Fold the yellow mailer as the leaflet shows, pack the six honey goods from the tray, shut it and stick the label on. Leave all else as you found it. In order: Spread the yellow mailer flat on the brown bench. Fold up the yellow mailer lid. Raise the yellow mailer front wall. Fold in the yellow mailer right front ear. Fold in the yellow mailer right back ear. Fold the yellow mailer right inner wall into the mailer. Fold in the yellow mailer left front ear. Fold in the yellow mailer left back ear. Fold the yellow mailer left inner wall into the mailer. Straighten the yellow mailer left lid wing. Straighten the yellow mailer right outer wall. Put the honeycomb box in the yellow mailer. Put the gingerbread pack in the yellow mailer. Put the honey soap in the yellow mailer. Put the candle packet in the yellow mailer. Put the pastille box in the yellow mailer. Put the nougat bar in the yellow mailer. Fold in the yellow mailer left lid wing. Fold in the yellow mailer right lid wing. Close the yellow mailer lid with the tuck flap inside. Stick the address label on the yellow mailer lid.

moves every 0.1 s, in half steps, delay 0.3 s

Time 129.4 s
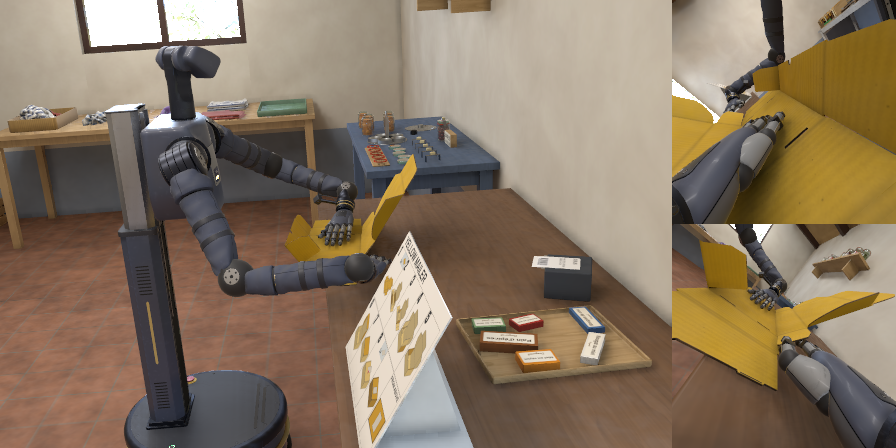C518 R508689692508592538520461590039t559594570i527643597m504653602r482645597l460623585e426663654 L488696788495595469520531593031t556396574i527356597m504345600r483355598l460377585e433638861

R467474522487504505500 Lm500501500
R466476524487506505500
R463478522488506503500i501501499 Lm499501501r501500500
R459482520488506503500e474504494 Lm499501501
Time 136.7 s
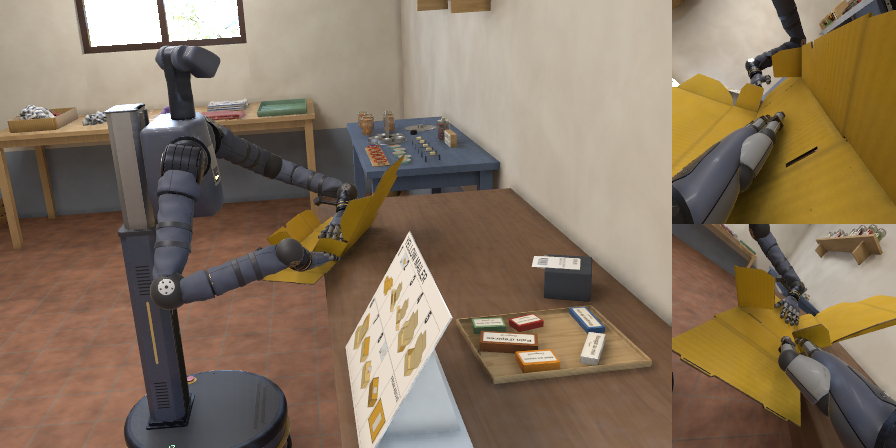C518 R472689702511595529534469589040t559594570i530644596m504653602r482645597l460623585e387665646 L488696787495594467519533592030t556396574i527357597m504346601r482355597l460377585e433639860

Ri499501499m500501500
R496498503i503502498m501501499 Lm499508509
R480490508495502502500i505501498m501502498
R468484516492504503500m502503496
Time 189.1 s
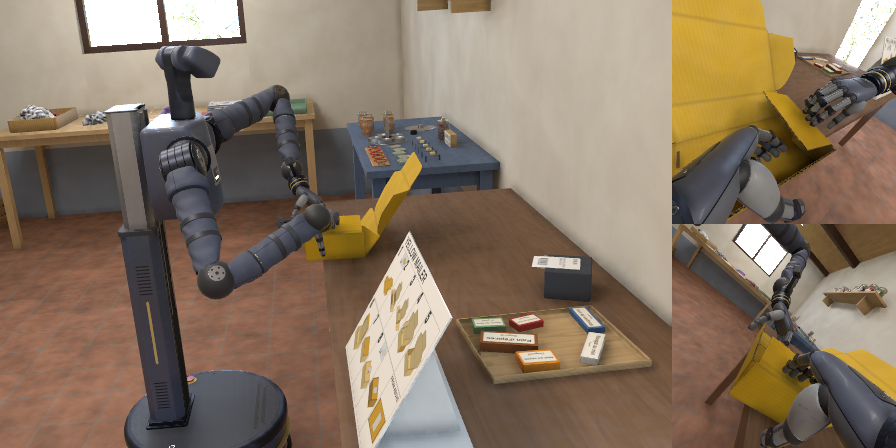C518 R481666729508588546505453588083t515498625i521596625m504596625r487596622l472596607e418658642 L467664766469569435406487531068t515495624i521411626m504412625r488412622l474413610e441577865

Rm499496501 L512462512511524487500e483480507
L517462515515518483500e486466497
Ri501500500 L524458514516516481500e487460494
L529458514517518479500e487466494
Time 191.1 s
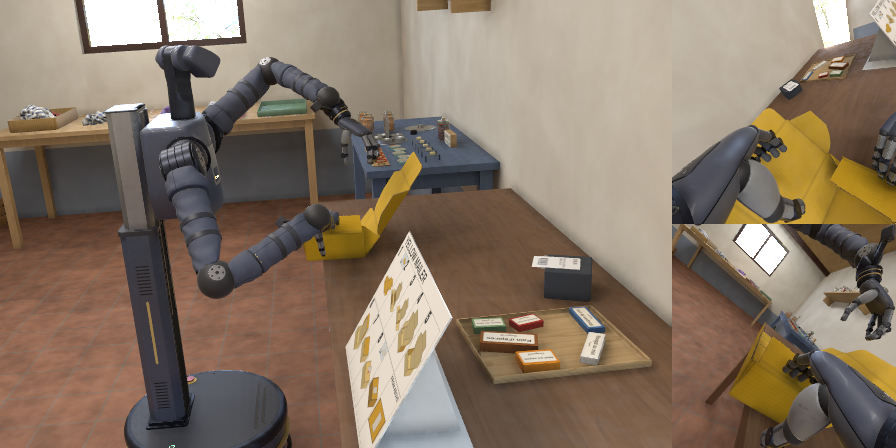C518 R480666729507588546505453588084t515498625i521596625m504597625r487596622l472596607e418658642 L514615769504599484413511548068t515495624i521411626m504412625r488412622l473412610e442552847

L610504489505490494500
L612510490504490495500e556540431
Rm500494500 L592514494504490497500e544536437
L564516496504492497500e531528450
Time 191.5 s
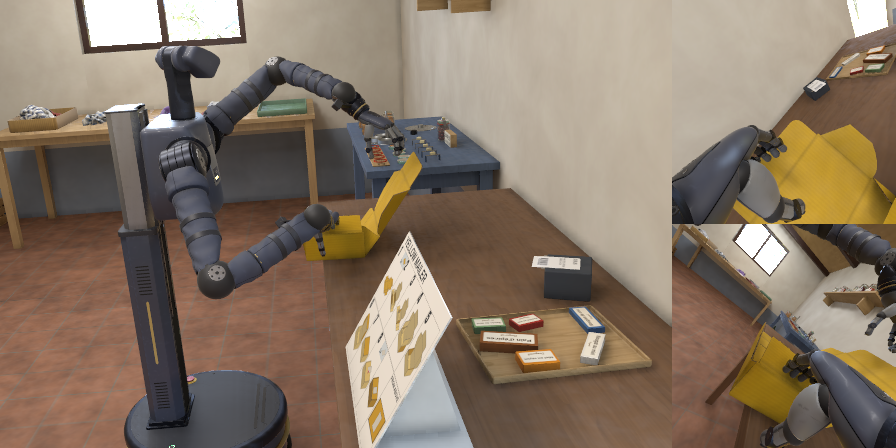C518 R480666730507588546505453588083t515498625i521596625m504596625r487596622l472596607e418658642 L535613766513599490409516538068t515495624i521411626m504412625r488412622l473412610e453557835

L527542500504496497500e516520477
L496574503e509518500
L488568503e505516509
Ri501499500m500493501 L493530501e504508506
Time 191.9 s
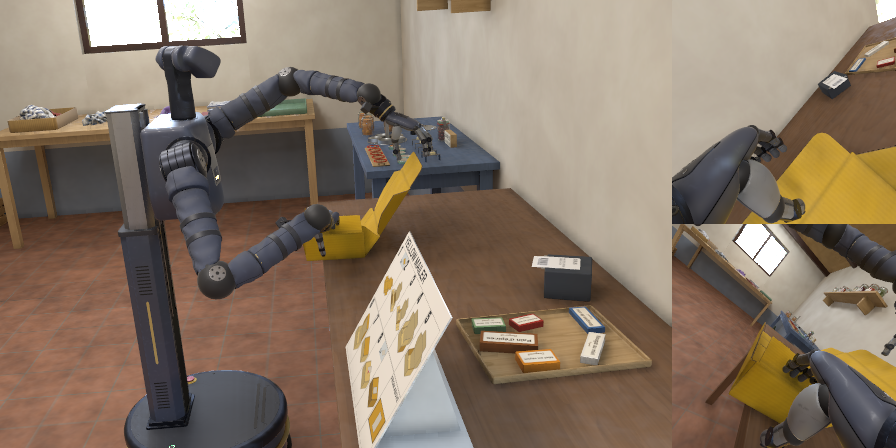C518 R481666730507588546505453588084t515498625i521596625m504597625r487596622l472596607e418658642 L553616765515599494407516533068t515495624i521411626m504412625r488412622l473412610e460563825

L498506499
hold
hold
hold
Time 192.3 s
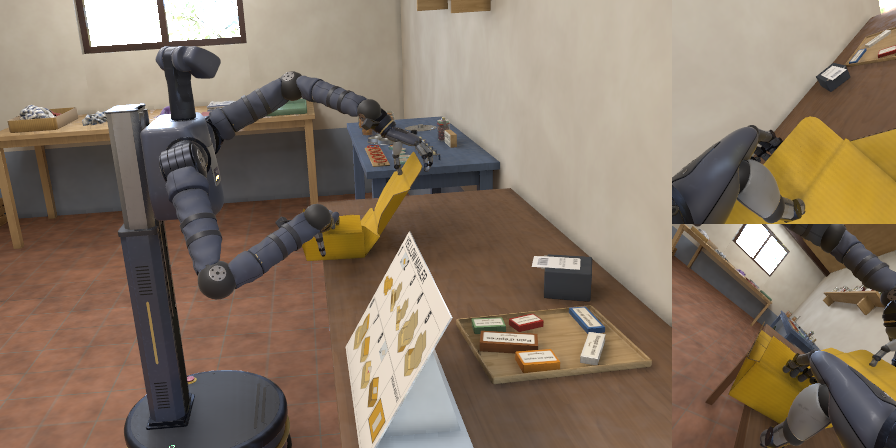C518 R481666730507588546505453588084t515498625i521596625m504597625r487596622l472596607e418658642 L551626765516599494407517533068t515495624i521411626m504412625r488412622l473412610e460565826

Rm500492500
L504502502
Rm500492500
Ri499500500
hold
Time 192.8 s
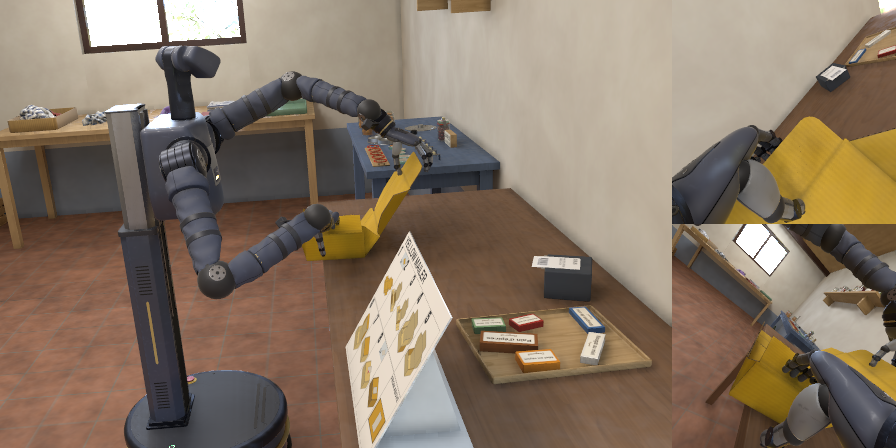C518 R481666730507588546505453588083t515498625i521596625m504596625r487596622l472596607e418658642 L551626765516599494407517533068t515495624i521411626m504412625r488412622l473412610e460566826

hold
Rm501493501 L478482500
L453466500501498503500
Rm500493501 L446462501
L449470500501500503500
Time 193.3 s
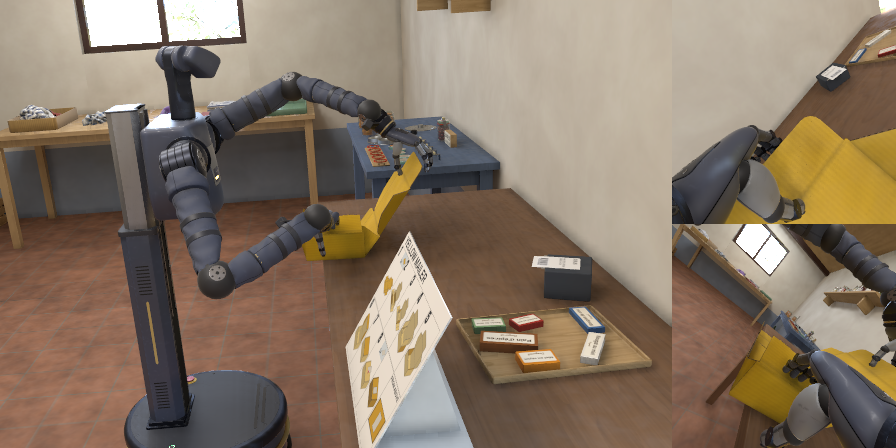C518 R481666730507588546505453588083t515498625i521596625m504596625r487596622l472596607e418658642 L549625765516599494407517533068t515495624i521411626m504412625r488412622l473412610e459564827

R499508497m500493501 L452476499503502504500e472464516
R499510497 L450478498502500505500i500501500
L447478499
R499510497 L447478499501500503500
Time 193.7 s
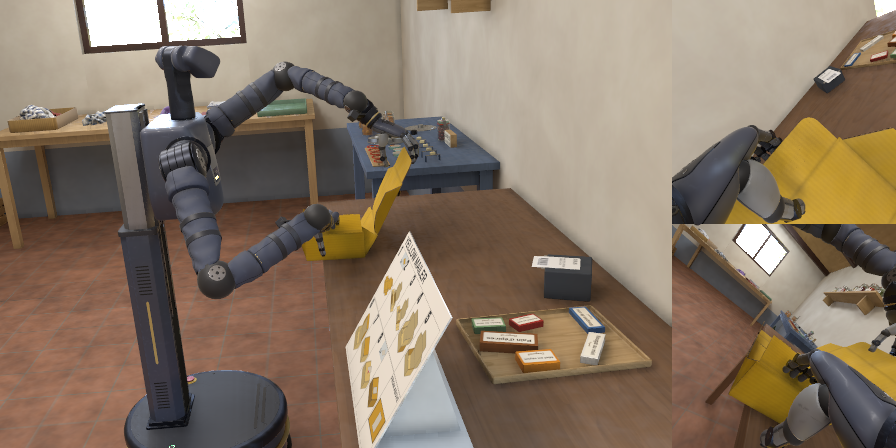C518 R481666730507588546505453588083t515498625i520596625m504596625r487596622l472596607e418658642 L538618765514599495407515532068t515495624i521411626m504412625r488412622l473412610e453556832

R502510496 L449482500500500504500
R502510496 L448484497e472474511
R501510494m501491501 L448486497501500503500e471472510
R501508494m501490500 L446488496503502504500e472476511
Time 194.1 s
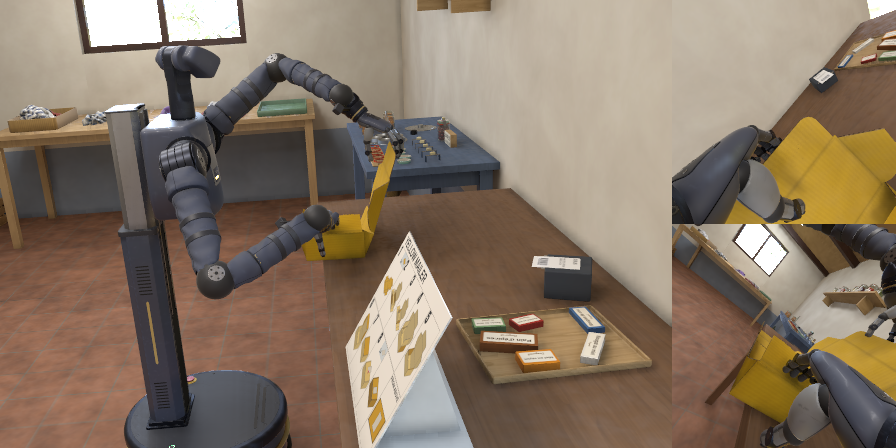C518 R480666729508588547505453588084t515498625i520596625m504598625r487596622l472596607e417658642 L526614765512599496406513532068t515495624i521412625m504412625r488412622l473412610e447550835

L445490498502502505500
L447492499
Ri501500500m500491501 L447496499501500503500
L449498500501500503500
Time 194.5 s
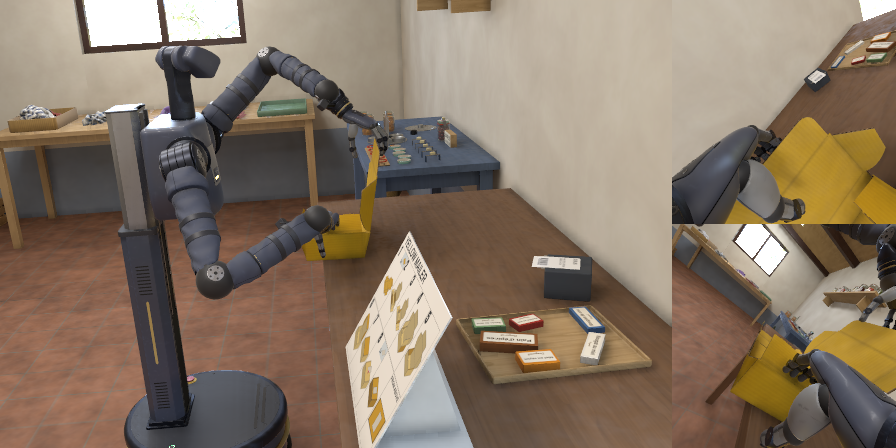C518 R481667728507588546505453588083t515498625i521596625m504596625r487596622l472596607e417658642 L514611765510599497406510533068t515495624i521412625m504412625r488412622l473412610e441544838

R500508500m500493501 L469498500501500503500
Rm500494501
Rm500495501 L502502501
Rm500496501
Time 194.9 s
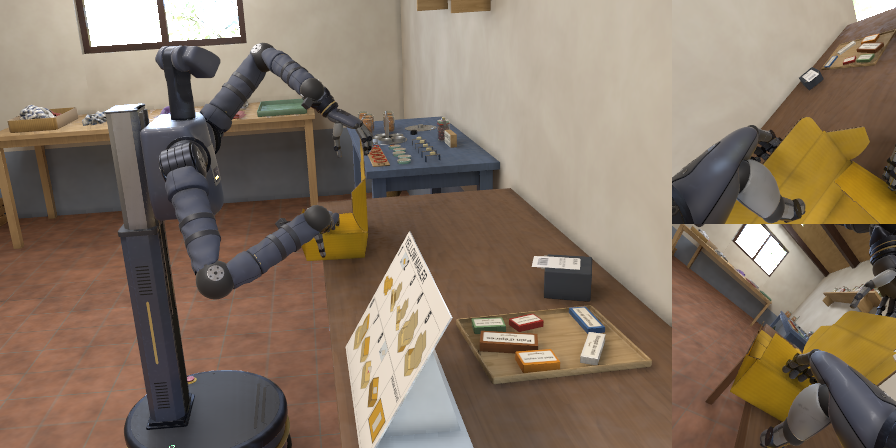C518 R480666728508588547505453588082t515498625i521596625m504593625r487596622l472596607e417658642 L504610764509600497406509532068t515495624i521412625m504412625r488412622l473412610e437542841

Lt500496500i500504500m500504500r500504500l499501500
Rm500497501 L500504500500492504500t500495500i500505500m500505500l499502500e500490487
L500506500501484507500t500495500i500499500m500505500r500505500l499501499
Rm500498501 L498504499501482507500t500495500i500498500m500505500r500505500l499498499
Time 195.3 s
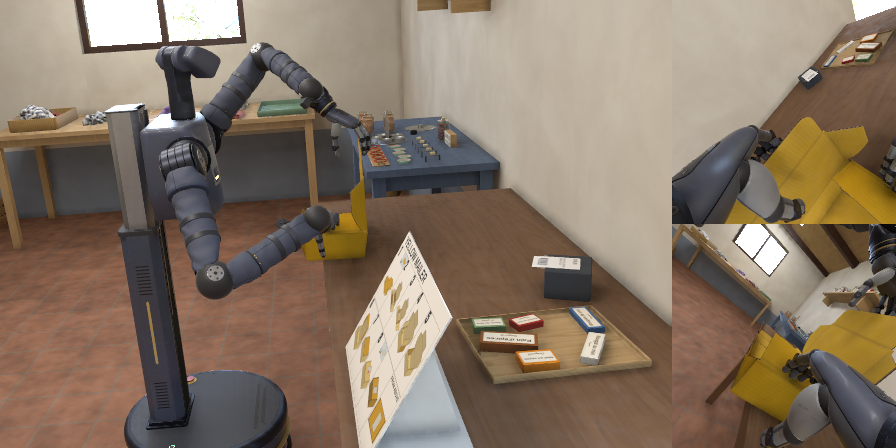C518 R481666728508588547505453588082t515498625i521596625m504594625r487596622l472596607e417658642 L504610764508600497406509533067t515494624i521412625m504412625r488412622l473413610e437542841

L498504499501482507500t500495500m500505500r500505500l499497498
L498506499501482507500m500501500r500505500l499497498
Rm499498501 L498506499503482508500t500496500m500499500r500505500l499492498
Ri499500500m499499501 L498506499504482506500t500496500r500505500
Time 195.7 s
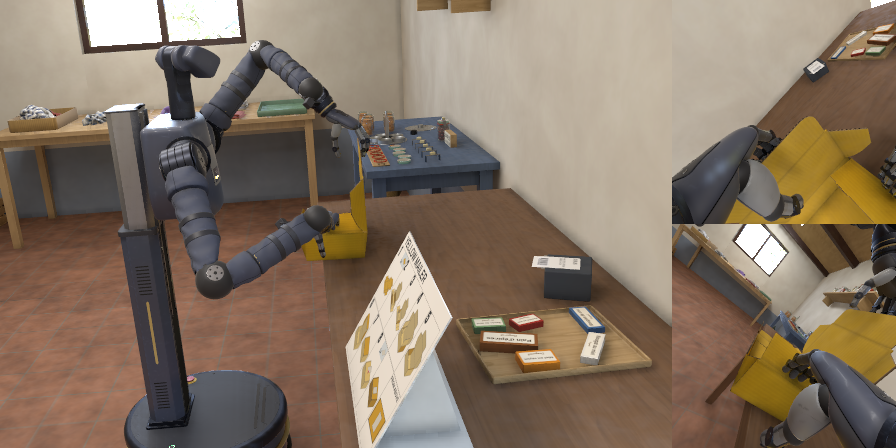C518 R481666728508588547505453588082t515498625i521596625m504594625r487596622l472596607e417658642 L504611764502600499402503519057t515487624i521412625m504419626r488419622l474418611e437539836

L500504500502484505500t500496500r500501500
R502506505496496503500 L500504500500490504500t500496500
R505502509496492505500m500500501 Lt500497500
R506500512495492506500 Lt499497500
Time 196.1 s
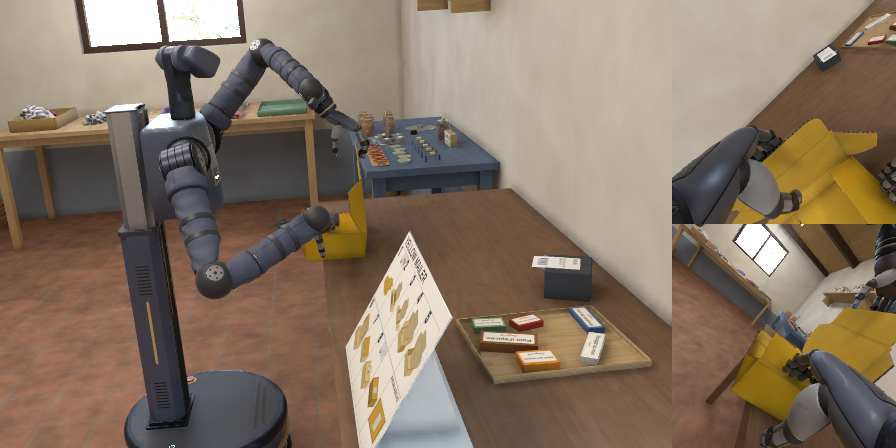C518 R480667728508588547505453588082t515498625i521596625m504594625r487596622l472596607e417658642 L503612764499600500400499508054t515483624i521412625m504417625r488423622l473410609e438538832

R506496512497492505500m500501500 L501500503t499497500
R503496512498494504500i501498501m500502499
R502496514499496502500 Lt500497500
R500498518 L500500500
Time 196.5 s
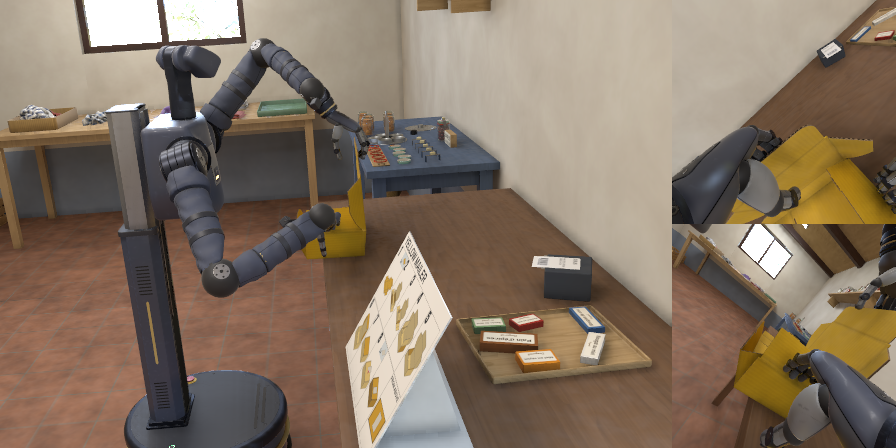C518 R481666730501589546500454589083t515498625i521597625m504595626r487596622l472596607e422658644 L503612764497600500400497506049t515479624i521412625m504417625r488422622l473410609e438538831

R501498521i500499500 Lt500497500
R500500522
R498502521 Lt500498500
R499506520 Lt500497500
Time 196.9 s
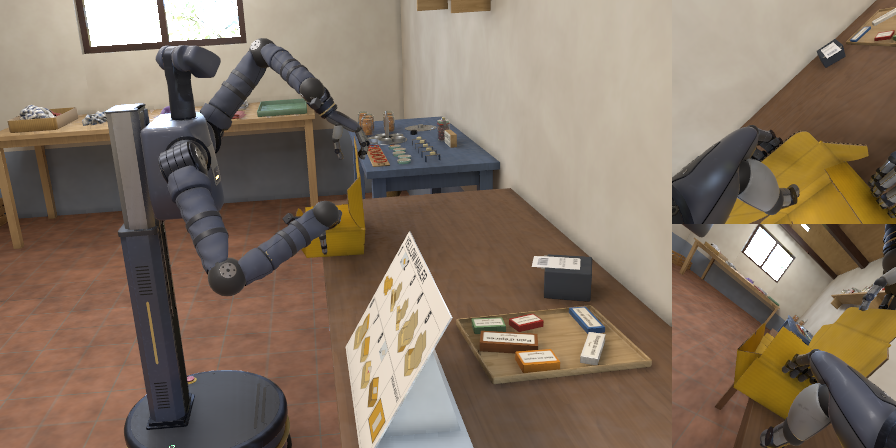C518 R481666734500589545500455589083t515498625i522595626m504596625r487596622l472596607e424658646 L503612764497600500400497506047t515476624i521412625m504417625r488422622l473410609e438538831

R500508518
R501508512i499500500
Lt500498500
Lt500498500
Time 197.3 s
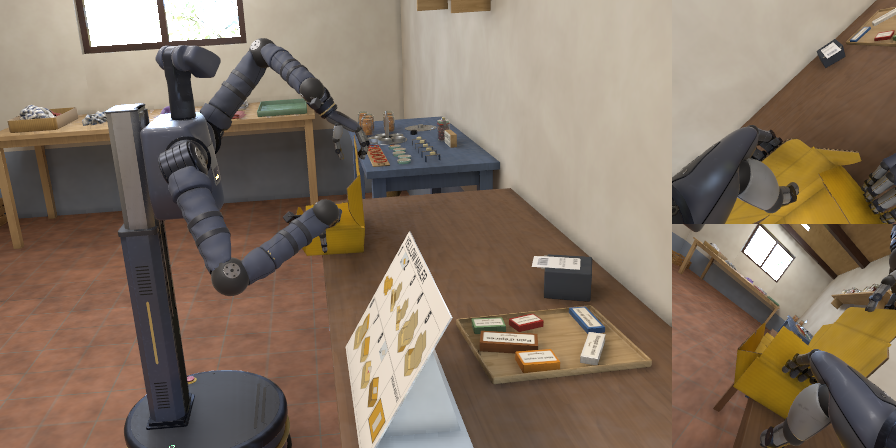C518 R481666738500589546500454589083t515498625i521596626m504596625r487596622l472596607e426659648 L503612764497600500400497506044t515474624i521412625m504417625r488422622l473410609e438538831

Lt500498500
Ri500501499 Lt500498500
Lt500498500
R497500501 Lt500498500
Lt500498500
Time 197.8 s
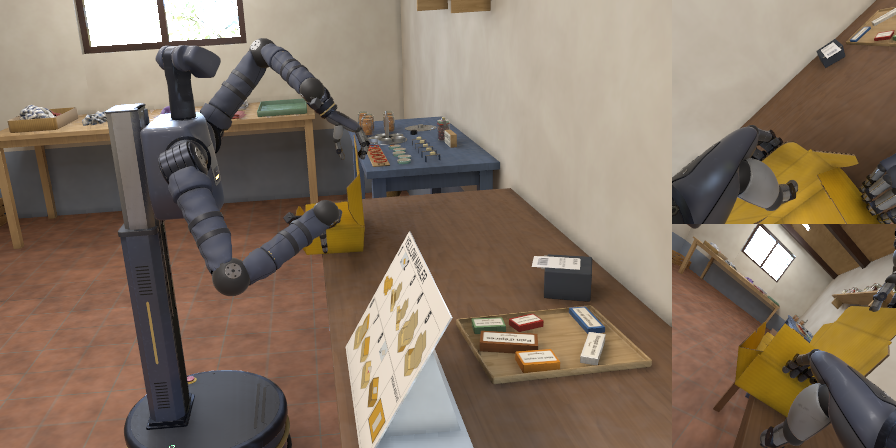C518 R481667738500589545500455589083t515498625i521595625m504596625r487596622l472596607e426659649 L503612764497600500400497506041t515471624i521412625m504417625r488422622l473410609e438538831

Ri500500501 L498498499t500498500
Rm501500500
Lt500500499i500502500m500501500r500498500
Lt501487495i500509500m500505499
Lt503473488i500518499m500510498r500499500l500501500
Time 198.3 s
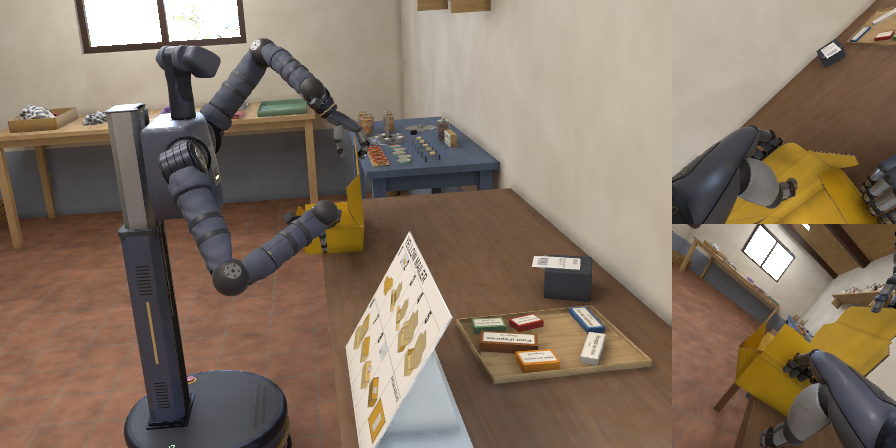C518 R481667738500589545500455589083t515498625i521596625m504596625r487596622l472596607e425659649 L503612764497600500400497506039t515468624i521412625m504417625r488422622l473410609e438538831

Rm499500500 Lt504465481i499522497m500512497r500505499l500502501
Lt503475486i499517497m500510498r500506499l500502501
Ri500501499 Lt502486494i500513497m500509499r500506499l500502501
Lt501489496i500515496m500508499r500505499l500501500
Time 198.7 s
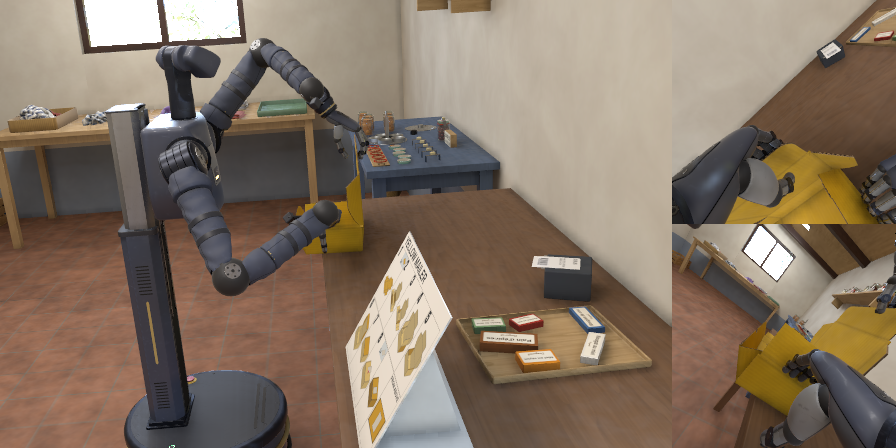C518 R481667738500589545500455589083t515498625i521595626m505596625r487596622l472596607e426659649 L503612764497600500400497506011t517450617i521424625m504424624r488421622l473411609e438538831

Lt502488494i500516496m500509498r500505500
Lt502486492i500517495m500510497r500504500
L499500502t502485491m500511497r500504500l500501500
Li499516495r500505499
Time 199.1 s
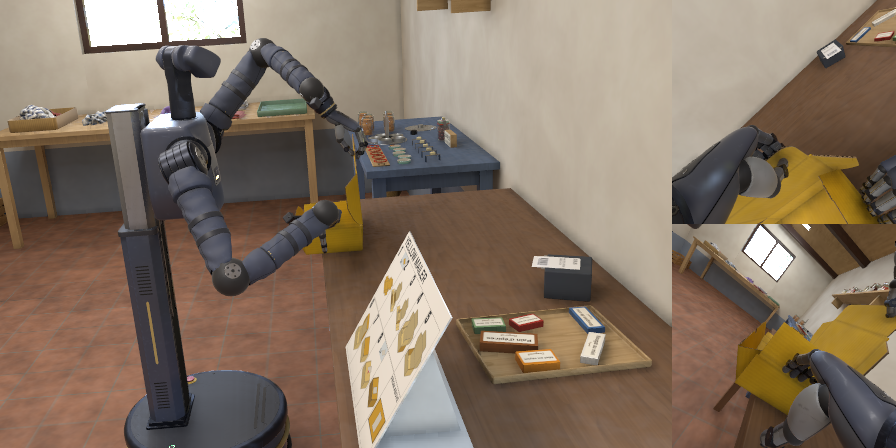C518 R481667738500589545500455589083t515498625i521596625m504596625r487596622l472596607e426659649 L503612764498600500400498506000t518441615i521429624m504429624r488428621l473413610e438538831

Li499517495
R501498498i500500501 L504500495m501510497l500501500
R503496495504498500500 L511500492t502486491
R507496490509498500500 L519500489500498500500
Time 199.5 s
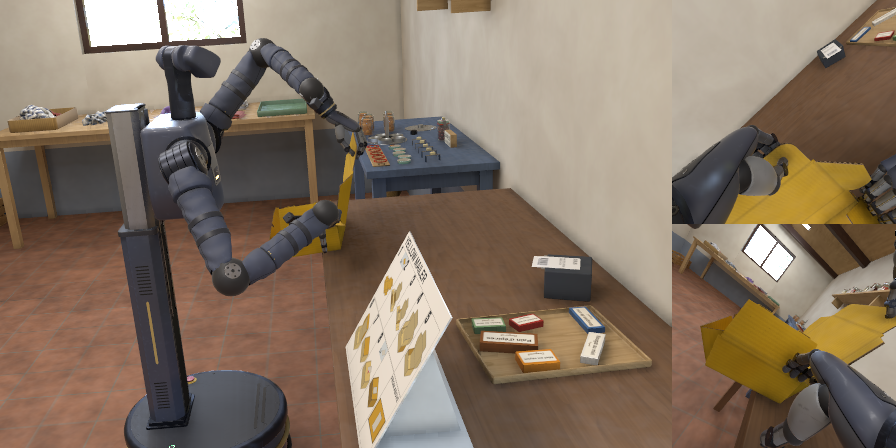C518 R481667738500589545500455589083t515498625i521596625m504596625r487596622l472596607e426659649 L503612764498600500400498506000t518440615i520430624m503431624r487431621l473414610e438538831

R511496487511500501500 L525500485e511504477
R511496486511500501500 L528502483e516506472
R511494483513500502500i500501499 L534502481500498500500
R513494482515500501500 L536500480
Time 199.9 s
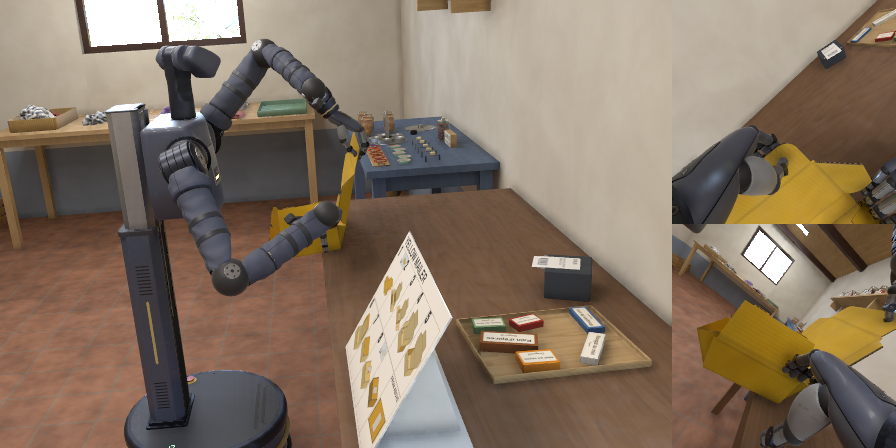C518 R482666737500587549499451587083t515498625i521595626m504596625r487596622l472596607e425660648 L506612762498600500400498506000t518440615i520429625m504431624r487431621l473415610e440539828

R515494483515498501500 L539500479500498500500t501485491i500518495m500511496l500501500e533528483
R515494483515498501500 L540500477e540538486
R516492481517500502500 L543502476500496500500e541540484
R514492480518500500500 L543500476e534534476
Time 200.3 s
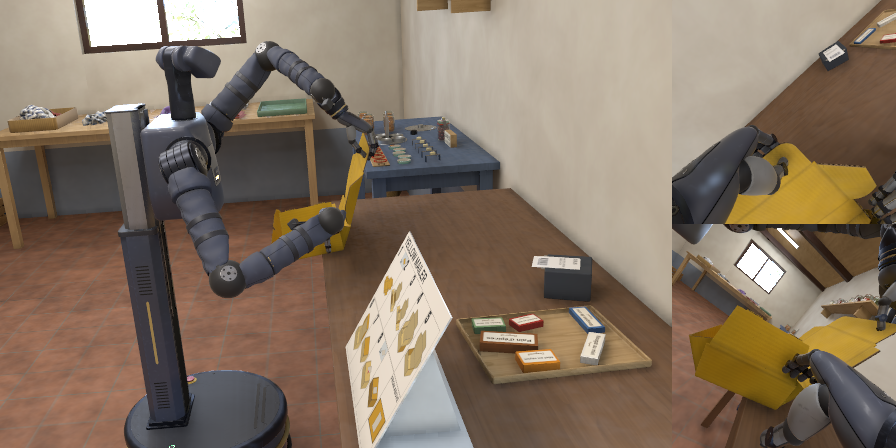C518 R485665733499582558499442582083t515498625i521596625m504596625r487596622l472596607e423661649 L513612758498600500400498505000t518440615i520430625m504431625r487431621l473415610e446543823

R514494480516498499500 L540500477
R513494482515498501500 L537500478500498500500
R515494483515500501500 L536502480
R512494484513500500500 L534502481
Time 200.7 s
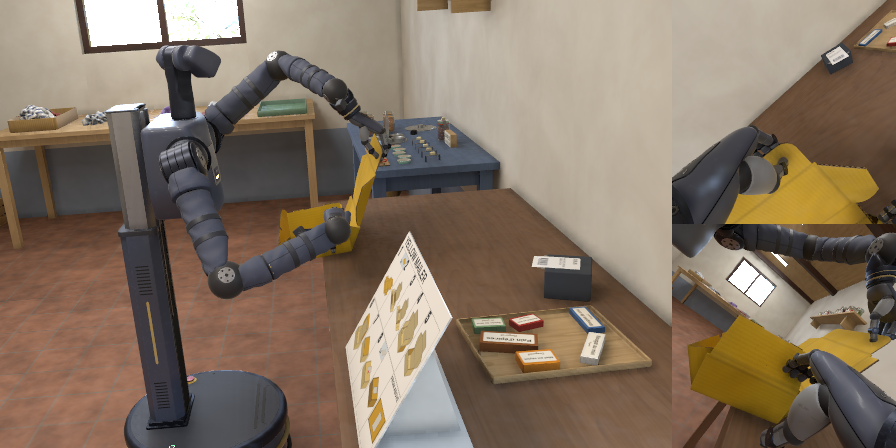C518 R488663730499574568499432574083t515498625i521596625m504596625r487596622l472596607e422662650 L522613753497600500400497503000t518439615i520430625m503431625r487431621l473415610e453550819

R511494487511500501500 L530500484501498498500
R510494489509500500500m501501500 L525500485
R507496490509498500500 L521500488
R504498495 L512500493498498499500
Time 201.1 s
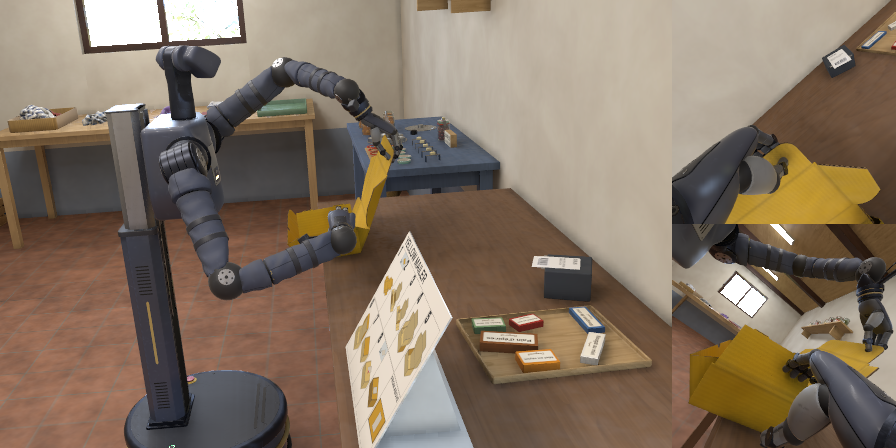C518 R491661726498565576499424565083t515498625i521596625m504596625r487596622l472596607e422663652 L531613748497600500400497502000t518439616i520430625m503431625r487431621l473415610e457554812

L505498498
R499500502500500500500
Lt501485489m501512495l500501500
R498500499m499500500
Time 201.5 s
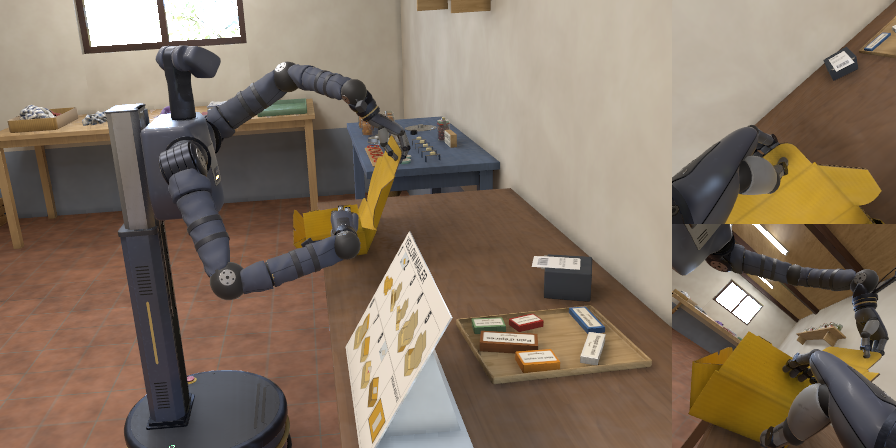C518 R493660725498562579498421562083t515498625i521596625m505596625r487596622l472596607e423663653 L534613747497600500400497501000t518439616i520430625m503431625r487430621l473415610e458556809

hold
hold
hold
Rm500499500
hold
